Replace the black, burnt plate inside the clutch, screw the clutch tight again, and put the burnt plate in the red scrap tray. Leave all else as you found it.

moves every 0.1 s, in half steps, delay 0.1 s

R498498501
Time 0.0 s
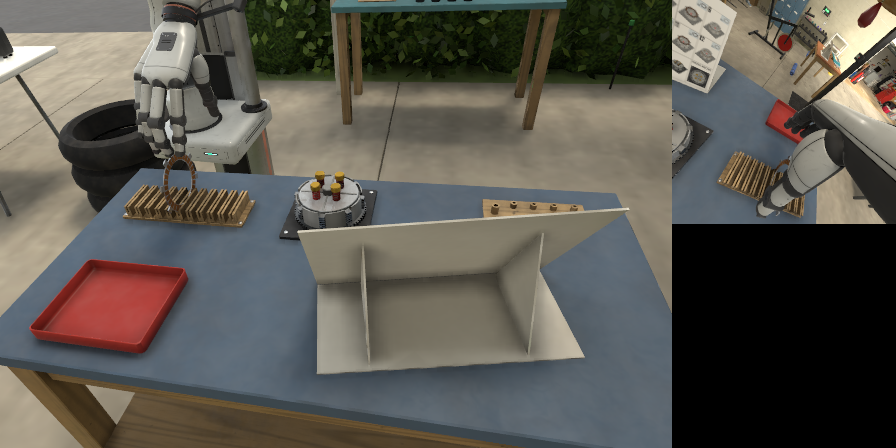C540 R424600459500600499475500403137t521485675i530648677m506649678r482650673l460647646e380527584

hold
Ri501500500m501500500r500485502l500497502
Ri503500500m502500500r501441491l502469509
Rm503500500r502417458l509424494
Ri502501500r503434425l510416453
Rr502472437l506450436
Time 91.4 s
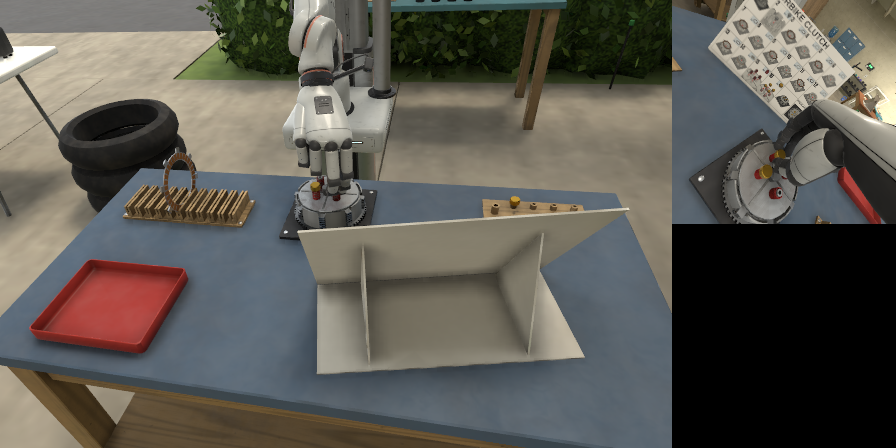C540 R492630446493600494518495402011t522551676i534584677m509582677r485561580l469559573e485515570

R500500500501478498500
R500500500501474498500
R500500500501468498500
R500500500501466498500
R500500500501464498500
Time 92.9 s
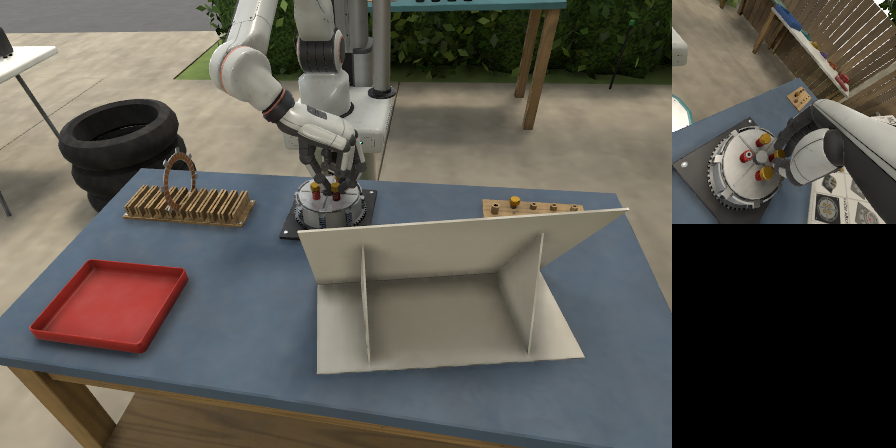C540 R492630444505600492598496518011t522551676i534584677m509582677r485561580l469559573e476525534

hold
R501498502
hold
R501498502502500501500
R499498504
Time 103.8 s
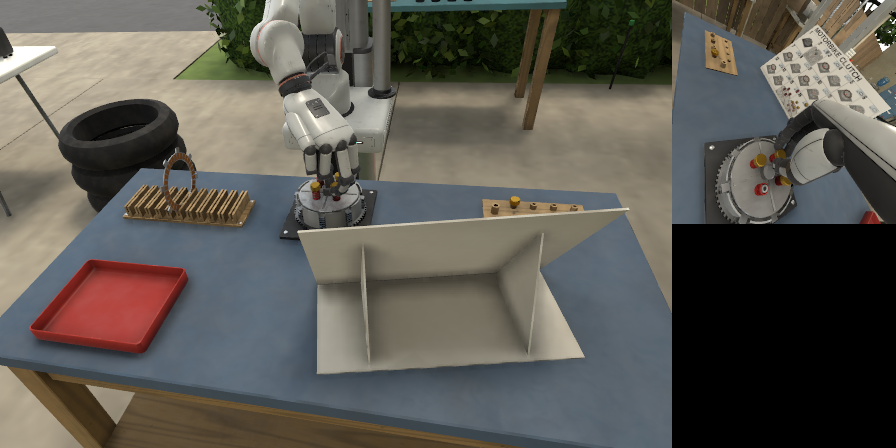C540 R492630445498600494563497423011t521551676i533584677m509582677r486561579l469559572e483516560

R501498498503412497500
R501498498505406497500
R501498498504398499500
R502498499504392499500
R502498499506410500500
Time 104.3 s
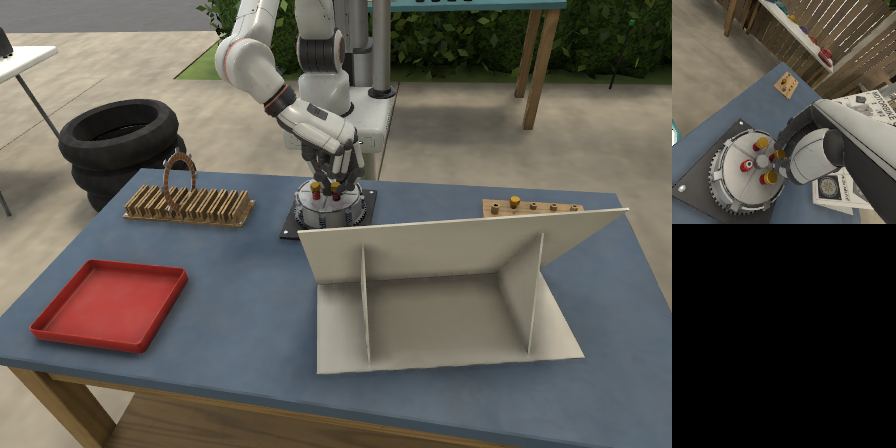C540 R492630445502600493600498495011t521551676i533584677m509582677r486561579l469559572e477523537

R502498501506452500500
hold
hold
Rt500511497
R501498504t500505499i500498500m500499500
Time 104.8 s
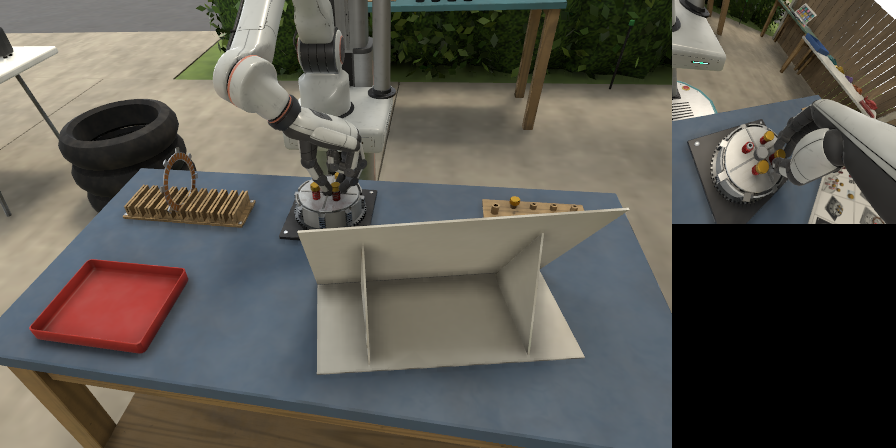C540 R492630444504600496593498536011t522551676i534584677m509582677r486561579l469559572e477529525

Rt500499500i500501500m500501500
Rt500499500i500501500
Rt500499500i500502500m500502500
Rt500499500i500502500m500502500
R499498504i500501500m500502500
Rt500500499i500499500
Rt500500499i500498500
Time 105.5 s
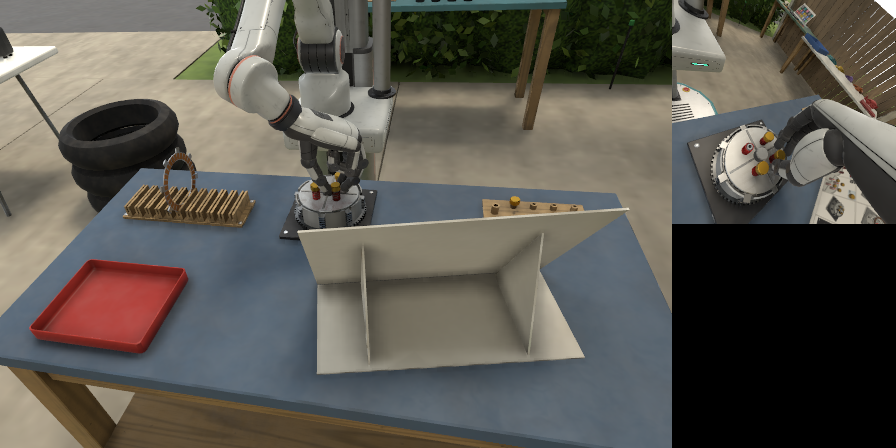C540 R492630445504600497593498536017t521547677i534587677m509585677r486561579l469559572e477529525

R499498502500506500500
R499490504500544500500
R500482506499586502500
R500480506499604502500t500501500
R500484506498608499500
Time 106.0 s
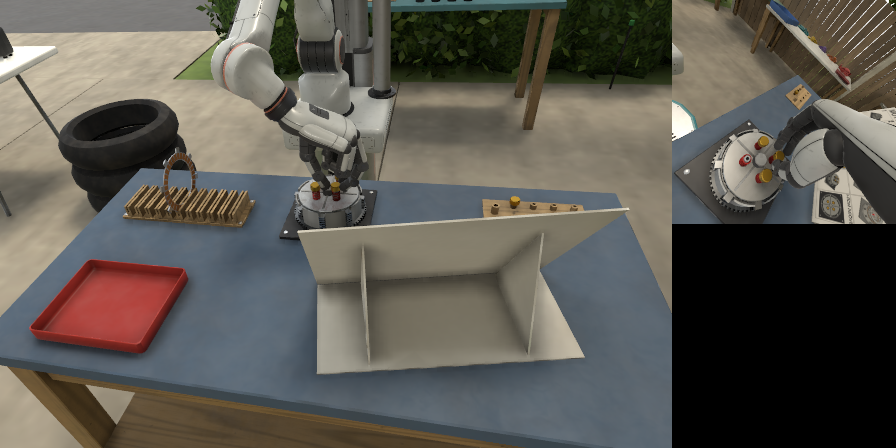C540 R492628445501600497600498494017t521547676i534585677m509585677r486561579l469559572e477525533

R501490504496598501500t500499500i500501500m500501500r500498505l501498505
R499494504496588501500l500498505
R501496504496576501500i500502500m500501500r500496506l501497508
R501498504495558503500t500499501r500498507l500499505
R499498502495546503500r500499506l500500504
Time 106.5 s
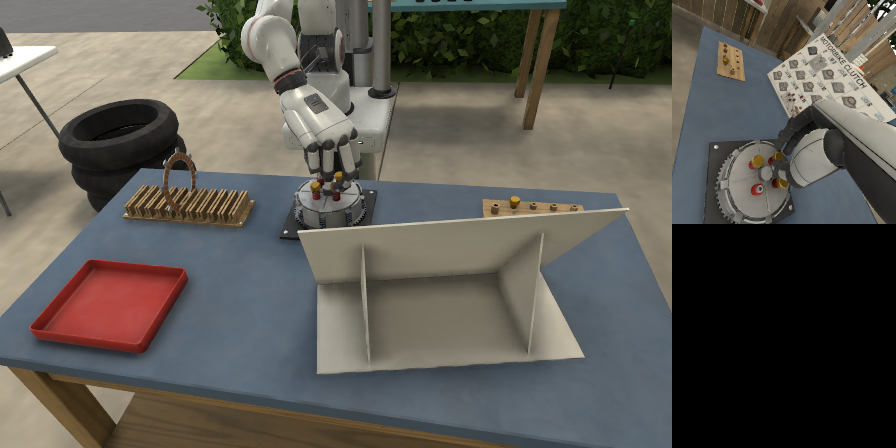C540 R492627445500600498563498423019t521546676i534586677m509586677r486557586l469556579e482516558

R499498502497542503500r500501505l501500502
R499498502497540503500i500500501r500500503l501499503
R501498502498538501500r500500503l501500502
R502496501498534501500l501500502
R500496500499530502500
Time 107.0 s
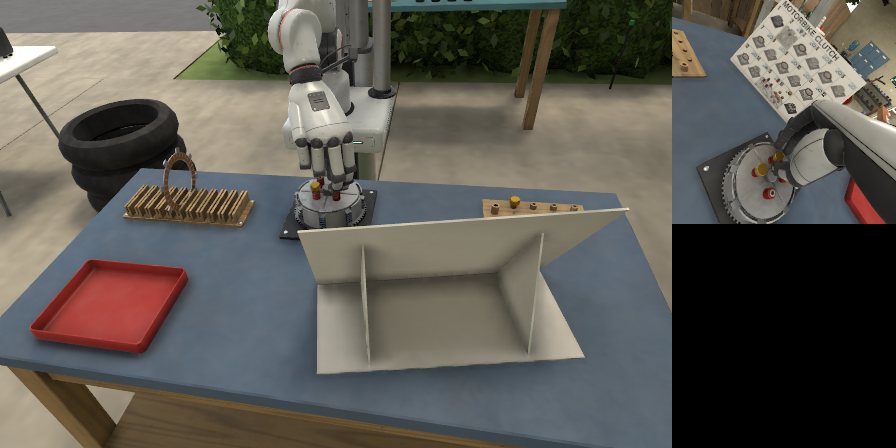C540 R492627446498600497529498404020t521546677i534587678m509587677r486557593l470556584e485515568

R499498502499528502500
R499500502499526502500
R500498500499526502500
R500498500499526502500
R500498500499526502500
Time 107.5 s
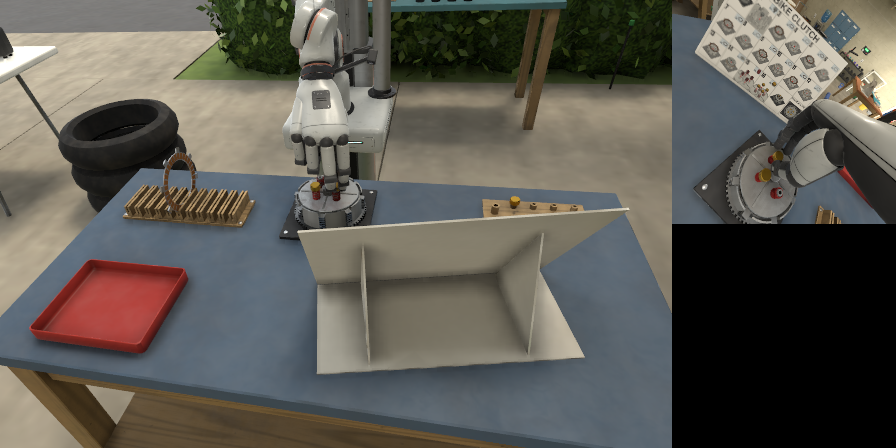C540 R493627446497600498503498400020t521546677i534587678m509587677r486557594l470556585e485515571

R500498500499528502500
R500498500499532502500
R500498500499536502500
R498498499499538502500
R498498499499538502500
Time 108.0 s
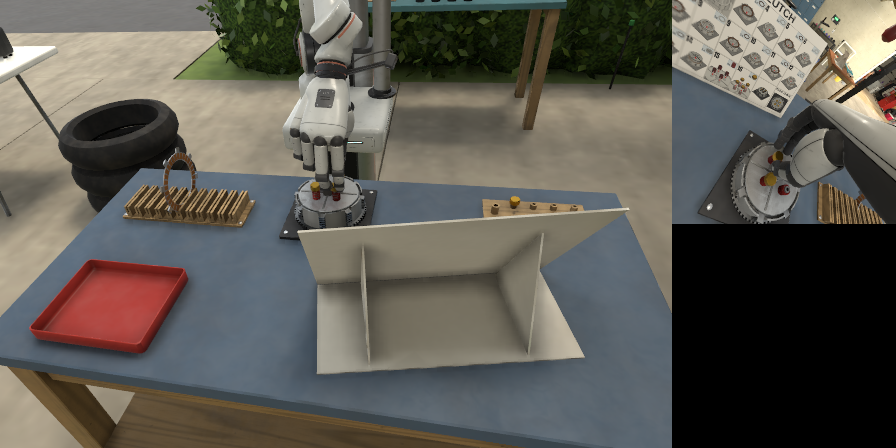C540 R493627446497600499470498405020t521546677i534587678m509587677r486557594l470556585e485515570

R500498500499538502500
R500500500501552502500
R501500498501574502500
R501500498501590502500
R501500498501596502500
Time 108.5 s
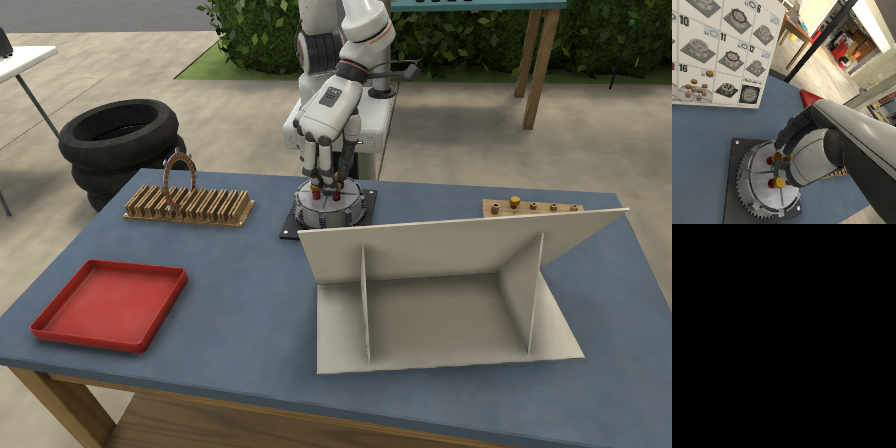C540 R493626445497600500428497431020t521546677i534587678m509587677r486557594l470556585e488516562

R501502498502598501500
R500502500502604501500
R498502499504608501500
R498504499504606499500
R498504499502610499500
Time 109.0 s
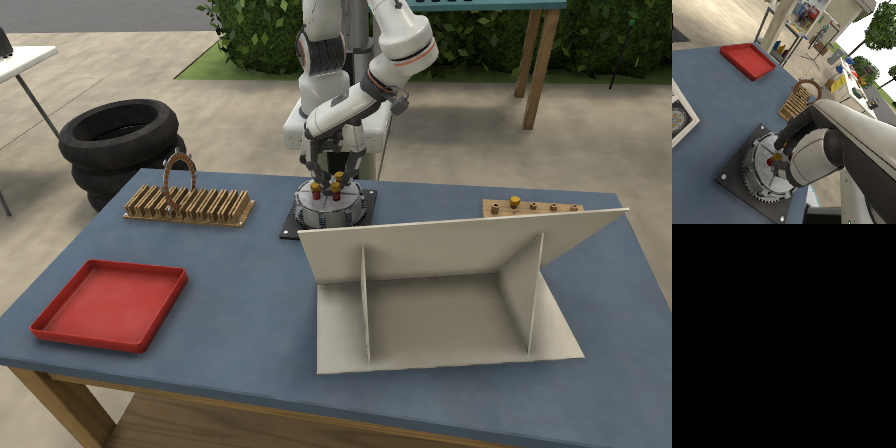C540 R493626445498600502402498519020t521546677i534587678m509587677r486557594l470556585e497524537

R498502501502608499500
R497502503503608497500
R497502503501610496500
R497502503501610496500
R497504503502604494500
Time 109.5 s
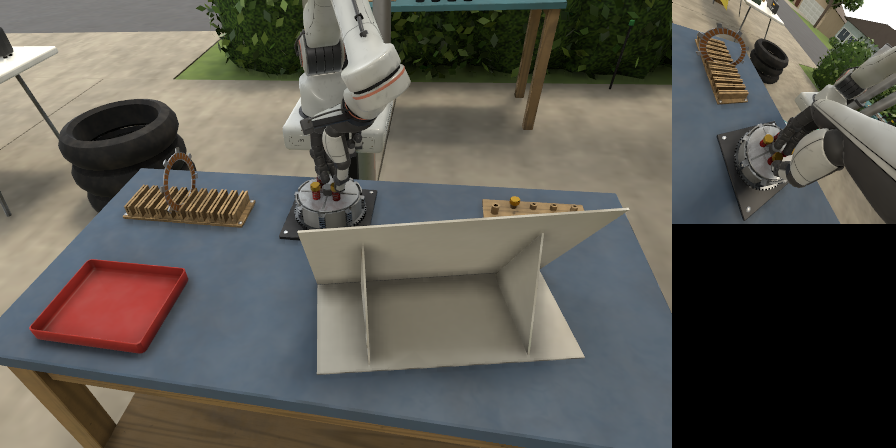C540 R493627444500600502465498594020t521546677i534587678m509587677r486557594l470556585e495537514

R497508503500602494500
R497512503499600496500
R498512506499594496500
R499508504497566495500
R499500502497528495500
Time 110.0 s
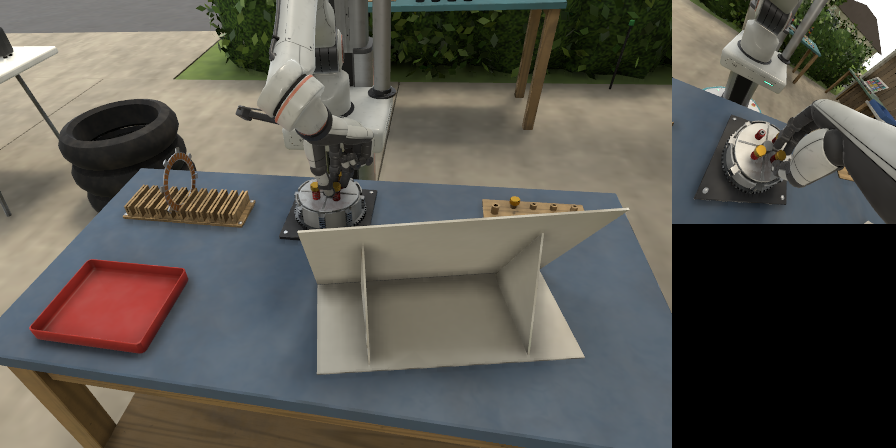C540 R492630445502600501553498585020t521546677i534587678m509587677r486557594l470556585e483539512

R501496502497506495500
hold
R499498502t500502500i500498500
Rt500503499i500498499
Rt500507498i499496499m500498499r500500498l500500498
R501498502t500504500i500496500m500497501r500500499l500499500
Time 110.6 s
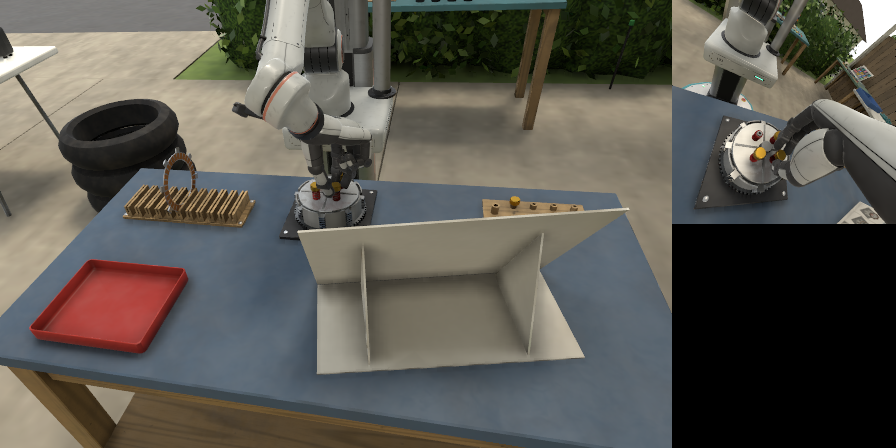C540 R492630445504600500558498582016t521548676i534585678m509587677r486557594l470556585e481538514

R501498502500498500500t500498500i500501500m500496500l500500501
R501498502500470500500t500498500m500496500r500500501
R500500500500432500500m500495500
R502500501500406500500t500505499i500497499m500499499l500500499
R502500501499396502500t501510498i499494499m500498498r500501497l500500497
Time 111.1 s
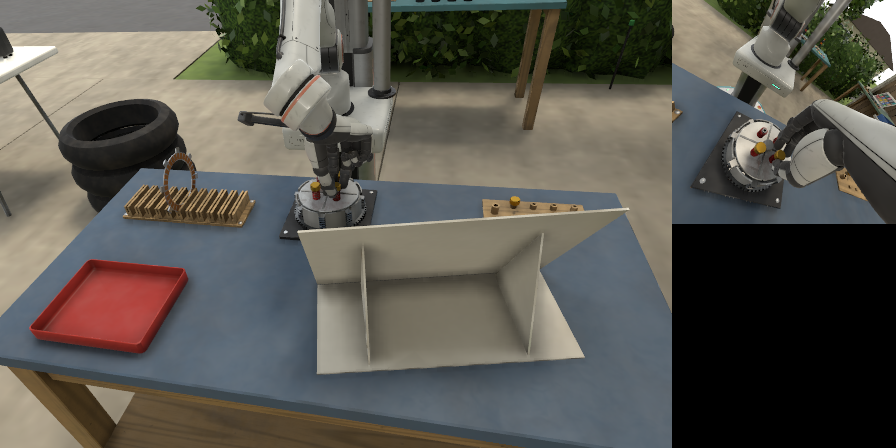C540 R493630445505600500528498596015t521547676i534585678m509581678r486557594l470556585e484539511

R500500500499392504500t501514496i499493498m500496497r500500496l501501496
R499498502501392504500i499493498r500500496l501501496
R499498502501390504500r500500496l501501496
R499498502499390504500r500500496l501501497
R499498504499390502500r500501496l501501497
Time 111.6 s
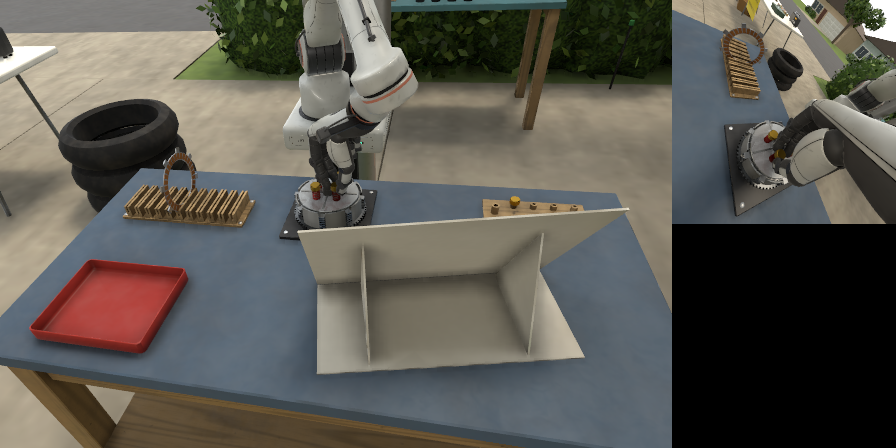C540 R493630445502600503433499574011t521551676i534583678m509581677r486557588l470557579e496536516

R497498503499394502500r500501496l500501497
R497498503498394501500
R497498503498394501500r499501496l500501497
R498498501498396501500
R498498501498400499500m500497499r499501497l500501497
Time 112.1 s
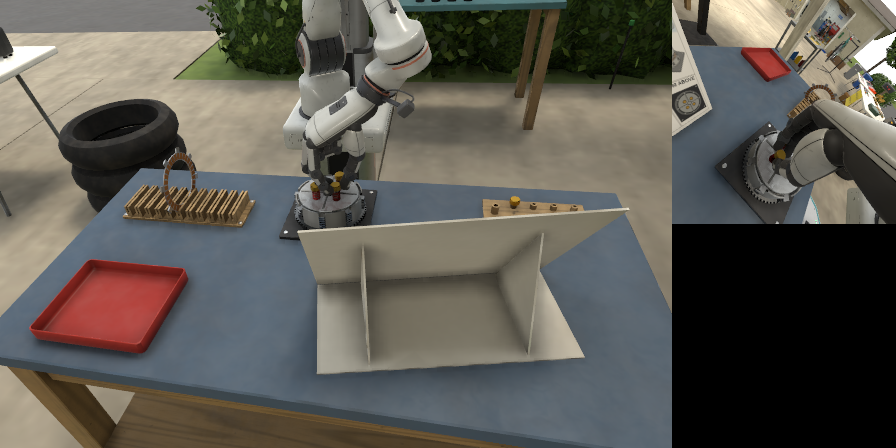C540 R493630445498600503402499481011t521550676i534582677m509580676r486559582l469559574e496522540

R498498501499406498500
R498498501499406498500r500502499
R498498501497414497500
R498498501497432497500
R498500501497456497500
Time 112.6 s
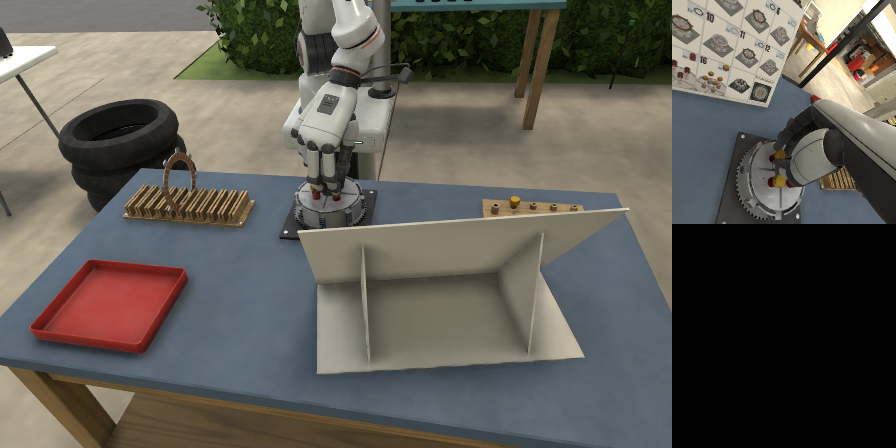C540 R493630446497600501451499413011t521550676i534583677m509581677r486560580l469559572e487516563

R499500502499466498500
R499500502499468498500
R499500502499468498500
R499500502499468498500
R499500502501468498500t503512497r500501499
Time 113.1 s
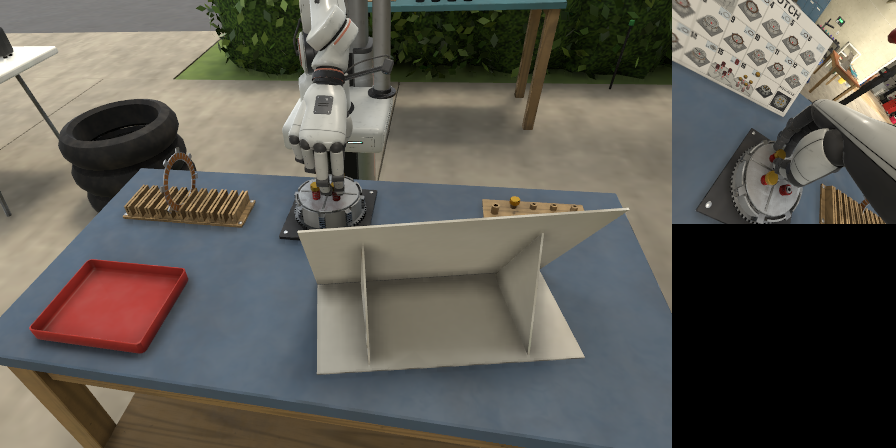C540 R492630446498600499486498401011t521550676i534583677m509581677r486560580l469559572e485515570

R500500500501472498500
R500500500501474498500
R499500502501474498500
R500500500501474498500
R500500500501474498500
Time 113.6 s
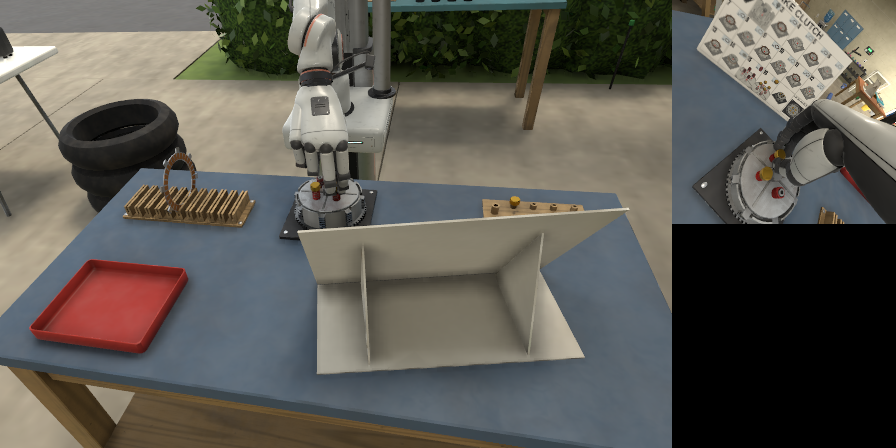C540 R492630445498600499510499400011t522551676i534583678m509581677r486561579l469559572e485515569

R500500500501472498500
R502500501501472498500
R501500502501468498500
R501500502501460498500
R502500501501456498500
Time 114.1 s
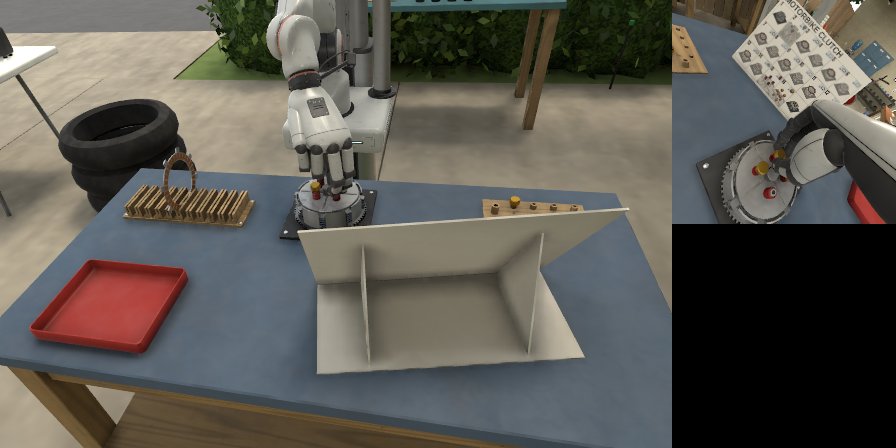C540 R492630445498600498537499407011t522550676i534583678m509581677r486561579l469559572e484516566

R500498500501456496500
R500498500501452496500
R502500501501440498500
R502498501501424498500
R500498500502412499500i498493498m500498499
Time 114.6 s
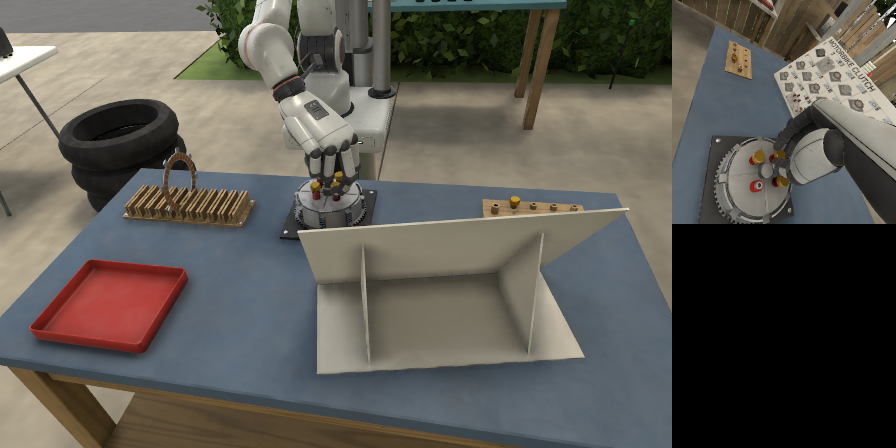C540 R492630445499600497578499437011t522550676i534583677m509581677r486561579l469559572e482517555

R500498500504402499500
R502498501504396499500
R502500501504392499500
R500498500506414500500
R500498500506454500500
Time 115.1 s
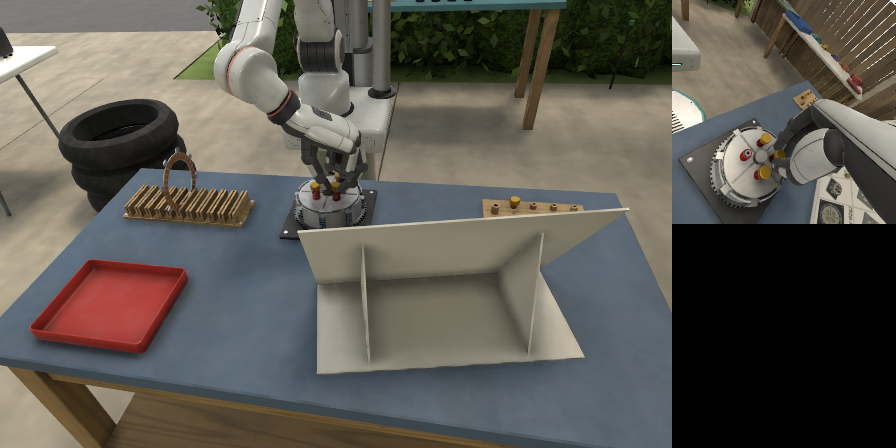C540 R492630444501600497597500525011t522550676i533583678m509581677r486561579l469559572e477526530

hold
hold
R499498504t501510497i499494498m500499500
R498498506t500504499i500498499
Rt500499500i500501500m500501500
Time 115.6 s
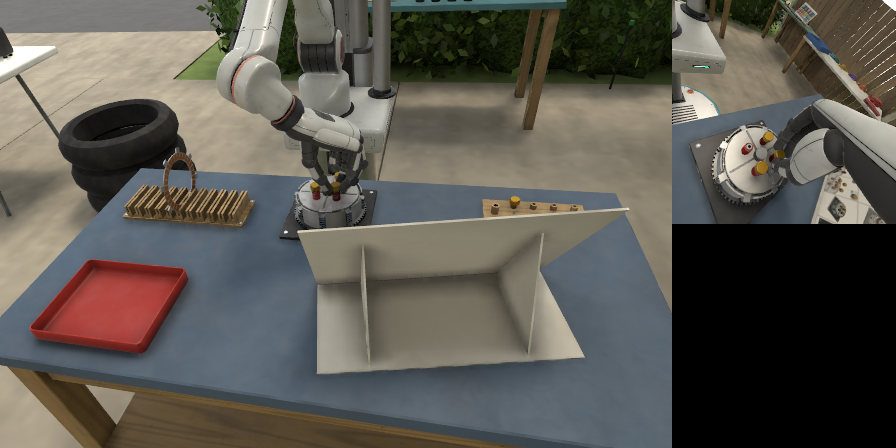C540 R492630444502600499593499536011t522550676i534583678m509581677r486561579l469559572e477530524

hold
Rt501499500i500502500m500503500
Rt501499500i500503500m500503500
Rt501499500i500502500
R498498501499508502500
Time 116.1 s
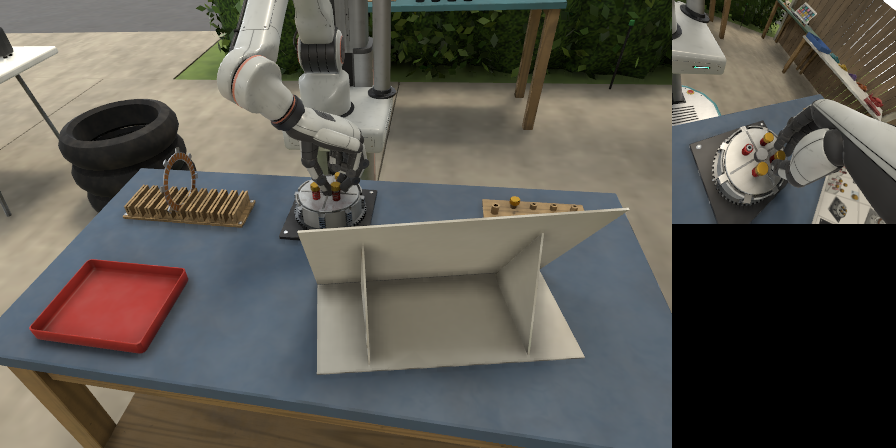C540 R492630445501600499593499536017t522547677i534586678m509584677r486561579l469559572e477530524

R497490503499544502500
R499482504500584500500m500501500r500499502l500499502
R500480506498606499500t499500500r500495505l501497507
R500486506498610501500i500501500m500502501r500497508l500499506
R500492506496600501500r500499505l501497505
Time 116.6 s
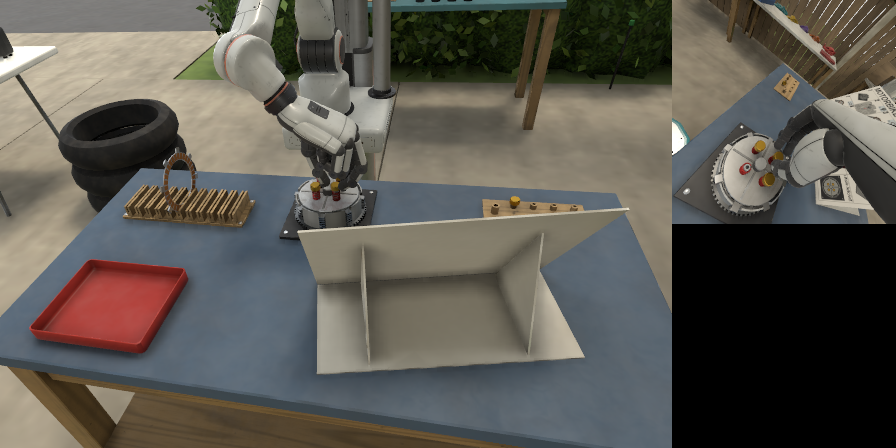C540 R492627445500600501597500474019t522546677i534586678m509586677r486557583l469557577e478523537

R499496504496590501500r500500503l501498504
R499496504496576501500r500500503l501499505
R501496502496562501500
R501498502495548503500r500500503
R501498502497544503500r500500503l500500502
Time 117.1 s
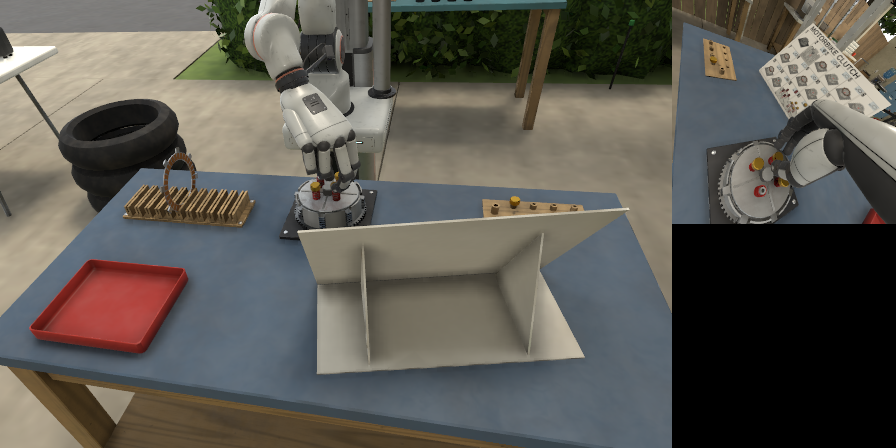C540 R492627445501600500555500416020t522546677i534587678m509587678r486557590l470556583e483516560

R499498504499544504500r500500503
R499498502499542502500
R502498501498536501500l501500500
R502498501498530501500r500500501
R501498502499528502500
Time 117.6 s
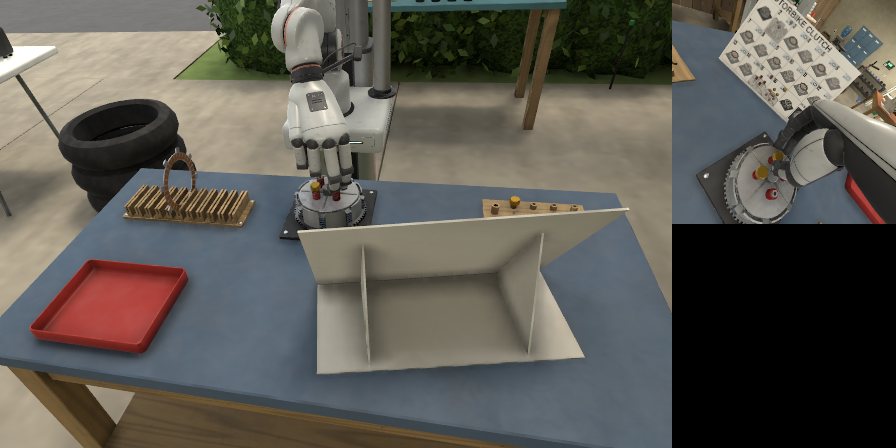C540 R492627445500600500520500402020t522546677i534587678m509587678r486557593l470555585e485515568

R499498502499528502500
R499500502499530502500
R500498500499530502500
R500498500499530502500
R500498500499532502500
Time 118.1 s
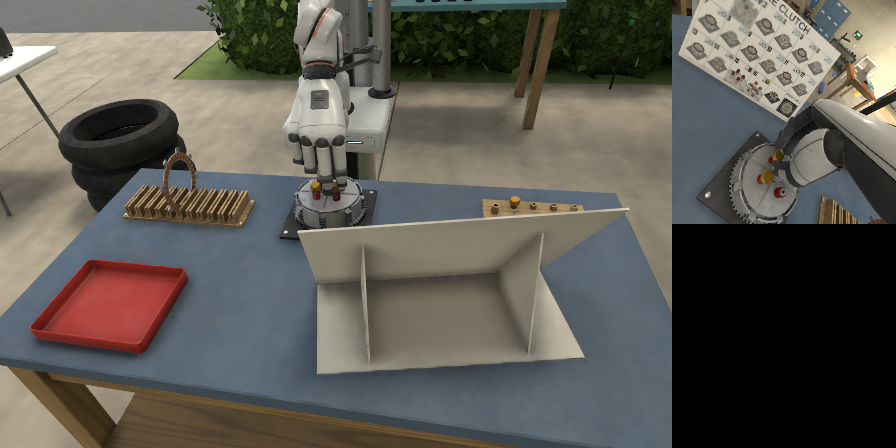C540 R493626446500600500492500400020t522546677i534587678m509587678r486557594l470555585e485515571

R499498502499536502500
R500498500499536502500
R500500500501536502500
R498500499501534502500
R498500499501548502500
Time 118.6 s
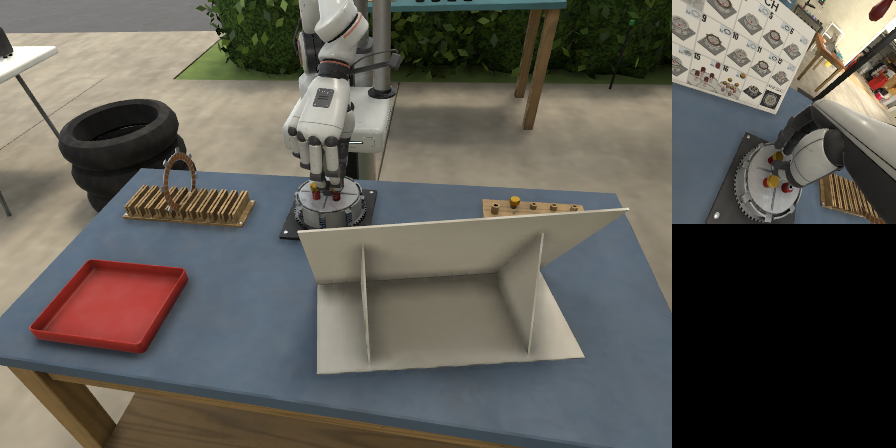C540 R493626446500600500460500408020t522546677i534587678m509587678r486557594l470555585e485515569

R500498500499574502500
R501500498499594502500
R501500498501600502500
R501502498503602503500
R500502500504604501500
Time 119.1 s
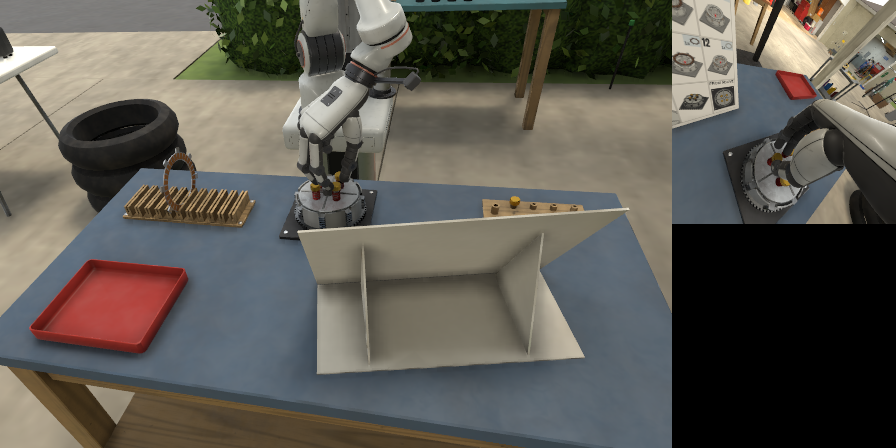C540 R493626445500600498407500463020t522546677i534587678m509587678r486557594l470555585e491517554

R500502500504606499500
R500502500504606499500
R500504500504608499500
R498504501502606499500
R498502501502608499500
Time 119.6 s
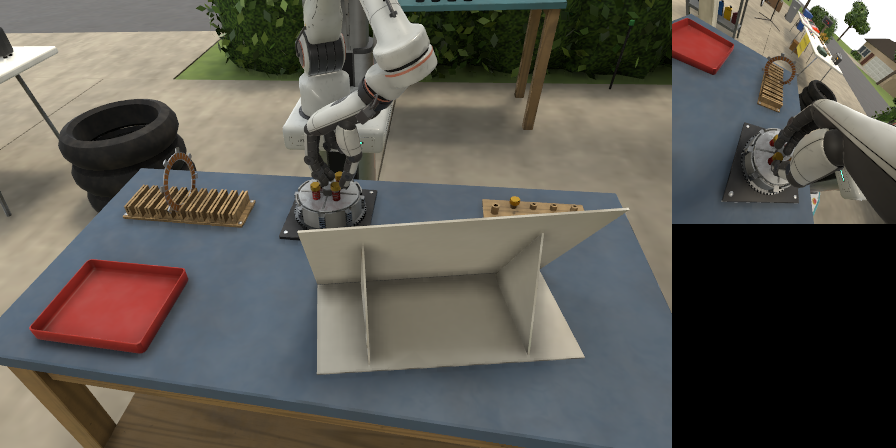C540 R493626444499600499419500558020t522546677i534587678m509587678r486557594l470555585e498529527

R497502503501608496500
R497504503501610496500
R497504503501608496500
R498508501501606496500
R497512503499598496500
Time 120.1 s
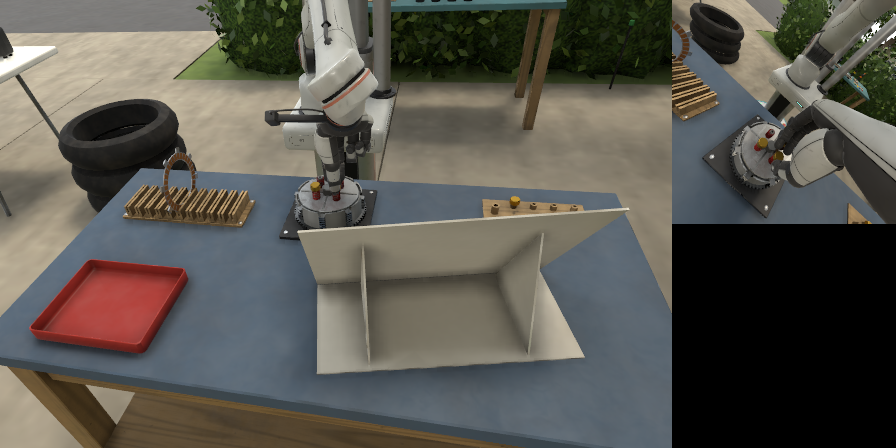C540 R492627444499600500507500600020t522546677i534587678m509587678r486557594l470555585e490539512

R497514503497590495500
R499506504497560495500
R499500502497524495500
hold
hold
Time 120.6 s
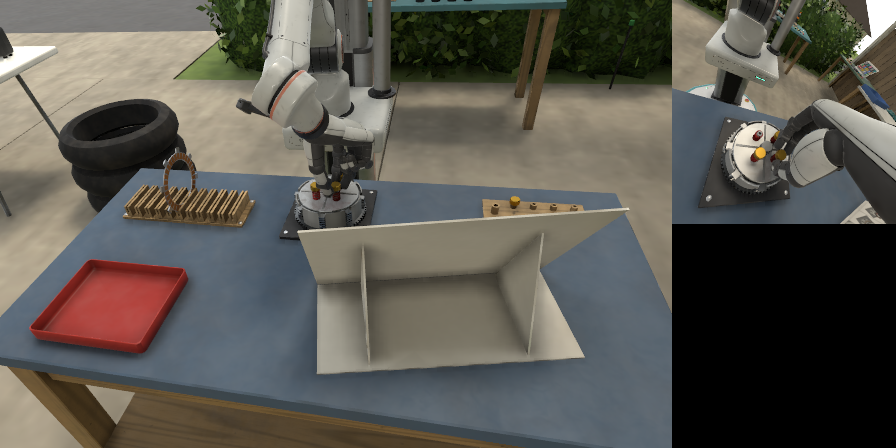C540 R492630444499600500558500581020t522546677i534587678m509587678r486557594l470555585e482538513

R501498502t500502500i500498500m500498500
Ri500499500m500499500
R501498502t500507498i499497499m500497499r500500498l500500498
Rt499504500i500496500m500495500r499500500l500500499
Rt499499500l500500501
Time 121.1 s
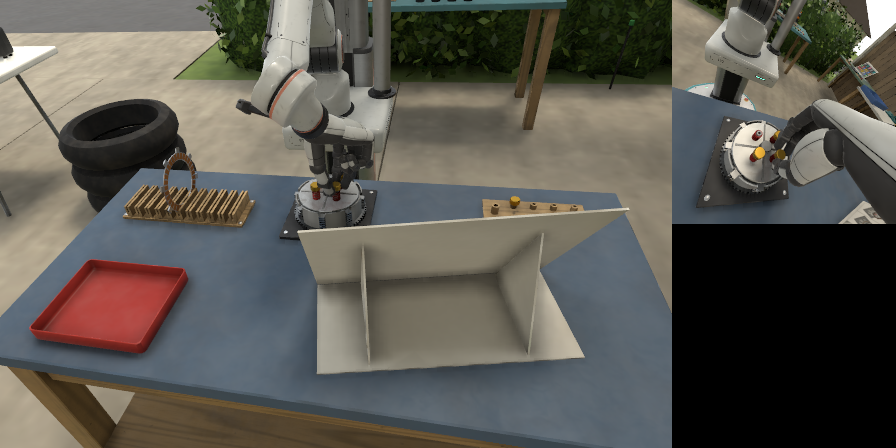C540 R492630444500600500558500582014t522549676i533585677m509584677r486557593l470556584e482537514

R499498502500492500500t499500500i500501500m500501500r500500501l500500501
R499498502500458500500t500506498i499500499m500499499r500500499l500500499
R499500502500422500500t501512497i499497499m500497498r500500496l501500496
R501500502500402500500t501513496i499495498m500495497r500500496l501501496
R501498502502396501500i499495498r500500496l501501496
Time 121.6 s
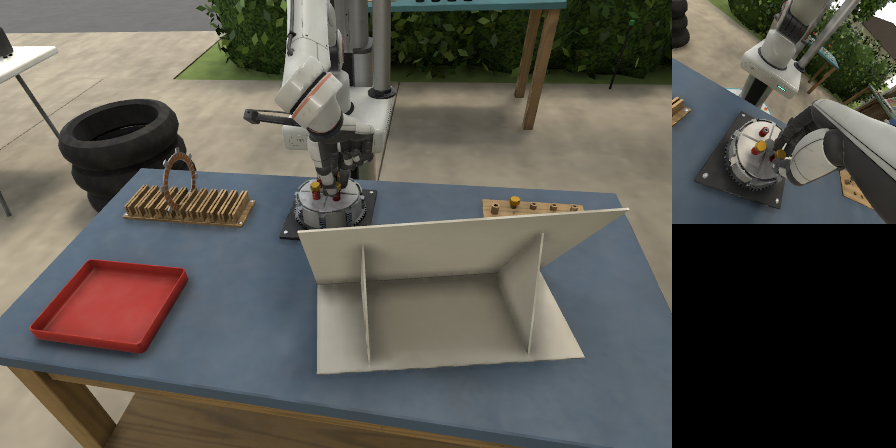C540 R492630444501600499522501598012t522551676i533585678m509583678r486557591l470556582e486539512

R501498502501392502500r500500496l501501496
R501498504501394504500r500501496
R499498504499390504500r500501496l500501497
R499498504499392502500r500501496l500501497
R499498504501392502500
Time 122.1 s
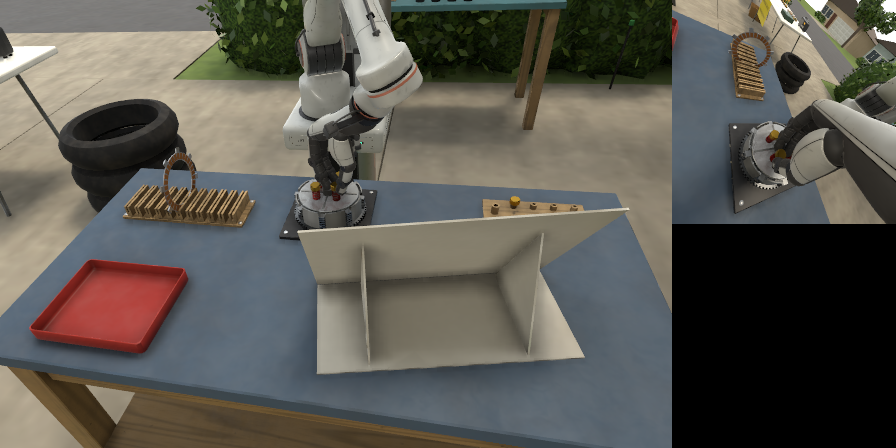C540 R493630445502600500429501570012t522551676i533585677m509583677r486558584l470558576e497534519

R497498503499392504500r500501497l500501497
R497498503499392502500
R497498503499392502500r499502498l500501498
R497498503498394499500
R495498503498398499500
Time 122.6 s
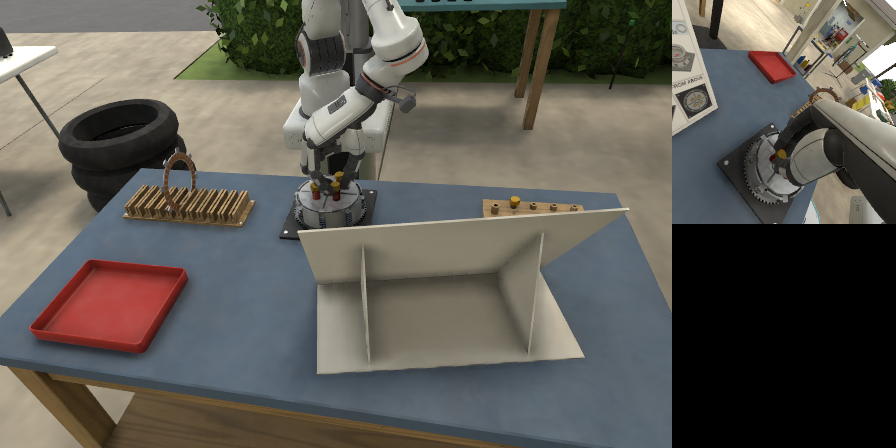C540 R493630445500600501403500476012t522551676i533584677m509582676r486559580l469559573e495521543

R495498503498400499500m500497499r500502499
R495498503497400497500
R495498503497416497500
R498498501496444499500
R498498501499462498500
